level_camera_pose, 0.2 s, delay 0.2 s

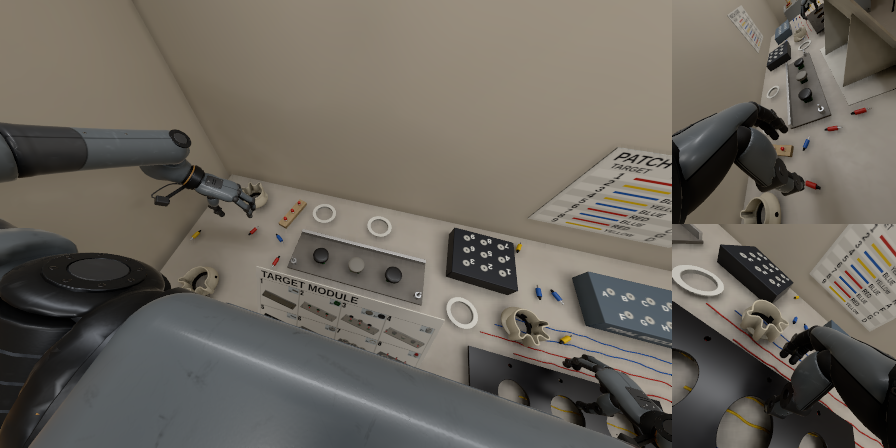R 597 680 -34, 0 100 0, 27 0 96, 66, tips 17 5 124, 27 88 124, 6 88 125, -13 40 67. L -308 560 402, 0 100 0, -100 0 -7, 70, tips 17 -4 124, 27 -90 125, 6 -90 125, -13 -40 66. Base. Head 17 57. Camera 753, 0 84 54, 100 0 0
R649670241500600500527500596066t500500500i500500500m500500500r500500500 L423640351500600500400500493070t500500500i500500500m500500500r500500500 B500500500 E500500

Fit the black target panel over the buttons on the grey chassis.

R649674241500600500527500596066
